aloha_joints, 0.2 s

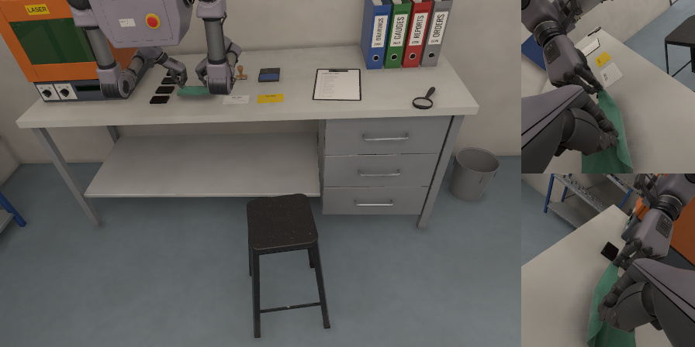R joints -8 -3 102 -146 92 95, 324 -49 958, 0 0 -100, 5 100 0, 0, tips 14 41 124, 20 48 125, 5 42 122, -12 43 56, -28 40 51. L joints -9 2 103 -141 90 97, 321 79 957, 0 0 -100, -10 100 0, 0, tips 14 -43 124, 21 -50 125, 5 -44 124, -12 -43 56, -28 -40 51. Torso joints 643. Base. Camera -1213 -550 1773, 73 14 -67, 10 -99 -9
[-0.149, 0.036, 1.800, -2.465, 1.568, 1.700, 0.00, 0.014, -0.043, 0.124, 0.021, -0.050, 0.125, 0.005, -0.044, 0.124, -0.012, -0.043, 0.056, -0.028, -0.040, 0.051, -0.132, -0.059, 1.783, -2.555, 1.608, 1.651, 0.00, 0.014, 0.041, 0.124, 0.020, 0.048, 0.125, 0.005, 0.042, 0.122, -0.012, 0.043, 0.056, -0.028, 0.040, 0.051, 0.643, 0.000, 0.000, 0.000]

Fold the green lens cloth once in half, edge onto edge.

[-0.097, 0.039, 1.773, -2.461, 1.589, 1.714, 0.00, 0.020, -0.077, 0.106, 0.019, -0.029, 0.116, 0.005, -0.031, 0.115, -0.012, -0.043, 0.056, -0.027, -0.040, 0.051, -0.075, -0.063, 1.749, -2.558, 1.631, 1.659, 0.00, 0.020, 0.075, 0.106, 0.019, 0.030, 0.117, 0.005, 0.032, 0.115, -0.012, 0.042, 0.056, -0.027, 0.039, 0.052, 0.643, 0.000, 0.000, 0.000]
